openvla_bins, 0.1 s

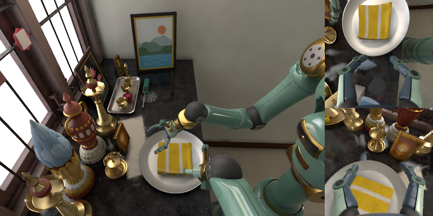R -31 109 620, -77 55 31, -34 -78 53, 68, tips 0 -39 97, 0 39 97. L 91 181 520, -15 33 93, 98 16 11, 36, tips 0 24 96, 0 -23 97. Camera 644, -1 -69 -72

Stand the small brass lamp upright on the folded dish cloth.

121 133 124 123 137 137 225 128 127 128 128 129 128 127 128 124 130 130 127 116 128 129 128 128 128 128
